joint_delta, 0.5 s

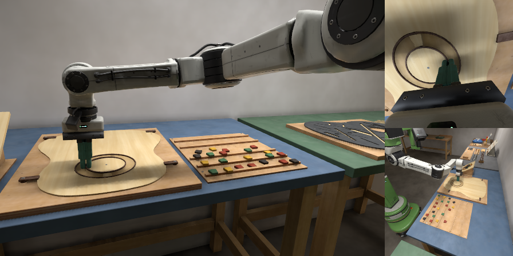R joints 8 80 -96 91 80 -83 89, 831 307 20, 0 2 -100, 8 100 2, 4. Torso joints 425. Base. Camera 167 315 295, 87 -42 -27, -43 -90 4

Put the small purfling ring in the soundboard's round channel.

R496502499496502495500512
